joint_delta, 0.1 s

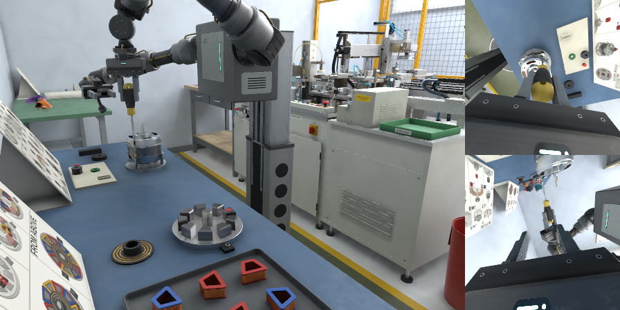R joints 72 53 -88 97 -13 55 64, 504 -152 240, -17 98 -6, -98 -17 0, 55. L joints 126 9 -113 113 -60 26 77, 444 67 253, 0 -1 -100, 90 -44 0, 33. Torso joints 793. Base. Camera 596 1175 390, -40 -87 -30, -91 42 -1

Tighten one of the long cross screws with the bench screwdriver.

R501498500495499502501500 L510487469500529497185468 B500500500
